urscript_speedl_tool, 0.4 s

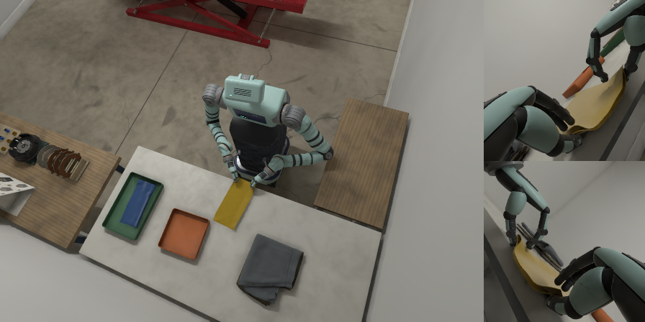R -189 1562 482, 18 72 -67, 19 -69 -70, 16, tips 13 25 104, 18 52 105, 4 54 105. L -88 1559 440, -44 81 -39, 60 59 54, 14, tips 13 -25 105, 18 -51 106, 4 -53 105. Base. Camera 1580, -9 93 36, 99 10 0

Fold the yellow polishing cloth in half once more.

speedl(in_tool([0.001, -0.009, -0.004, 0.00, 0.00, 0.00]), a=5) # right
rq_move(244) # right
set_thumb([0.000, 0.010, 0.000]) # right
set_index([0.000, -0.017, 0.000]) # right
set_middle([0.000, -0.016, 0.000]) # right
speedl(in_tool([0.000, 0.013, -0.002, 0.00, 0.00, 0.00]), a=5) # left
rq_move(255) # left
set_thumb([0.000, -0.015, 0.000]) # left
set_index([0.000, 0.018, -0.001]) # left
set_middle([0.000, 0.015, 0.000]) # left
set_base([0.000, 0.000, 0.000])
